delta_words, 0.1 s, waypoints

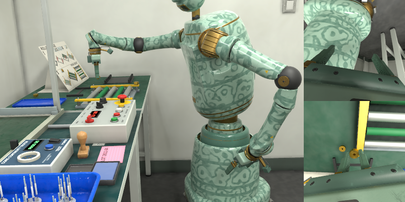R -318 310 1792, 0 100 0, 21 0 -98, 26. L 358 680 1341, -30 78 56, -88 1 -48, 110. Base. Camera 1165, -1 25 97, 100 4 0

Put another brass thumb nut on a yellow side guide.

R left 10 near 8 ccw 24 close 9 L near 1 B500500500
